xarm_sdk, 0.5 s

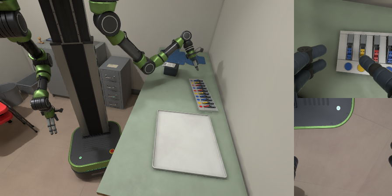R 116 -214 653, 15 3 -99, 98 9 15, 126, tips 0 -75 146, 12 74 147, -12 74 147. L 31 860 968, 0 55 -83, 95 -27 -18, 46, tips 0 32 146, 12 -31 147, -12 -31 147. Base. Camera 960 204 1476, -76 22 -62, 25 97 3
right.set_servo_cartesian([115.7, -214.1, 652.5, 171.4, -1.1, 95.3])
right.set_gripper_position(850)
right.move_thumb(0.0, -75.0, 145.5)
right.move_index(11.5, 73.8, 146.7)
right.move_middle(-11.5, 73.8, 146.7)
left.set_servo_cartesian([31.0, 859.6, 968.3, -168.1, -31.6, 67.7])
left.set_gripper_position(309)
left.move_thumb(0.0, 31.8, 145.7)
left.move_index(11.5, -31.2, 146.8)
left.move_middle(-11.5, -31.1, 146.6)
base.move(0.0, 0.0, 0.0)

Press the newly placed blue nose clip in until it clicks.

right.set_servo_cartesian([115.6, -213.8, 652.4, 171.3, -1.1, 95.3])
right.move_thumb(0.0, -74.8, 145.6)
right.move_index(11.5, 73.6, 146.8)
right.move_middle(-11.5, 73.6, 146.8)
left.set_servo_cartesian([22.1, 842.4, 1003.9, -162.9, -37.2, 64.5])
left.set_gripper_position(312)
left.move_thumb(0.0, 31.8, 145.4)
left.move_index(11.5, -31.3, 146.6)
left.move_middle(-11.5, -31.4, 146.4)
